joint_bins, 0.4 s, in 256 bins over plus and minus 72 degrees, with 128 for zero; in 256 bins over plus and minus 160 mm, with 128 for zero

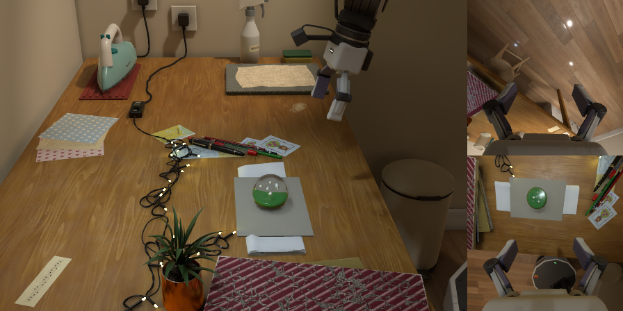R joints 126 16 92 -42 -23 -120, 629 -394 943, 21 -16 -96, -61 -79 -1, 96. L joints 122 0 68 0 -53 0, 679 248 1003, 0 0 -100, 0 100 0, 96. Torso joints 699. Camera 1439 154 1366, -63 -61 -48, -70 72 0

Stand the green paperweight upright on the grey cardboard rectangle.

128 128 129 127 128 129 255 128 128 129 128 128 128 255 128
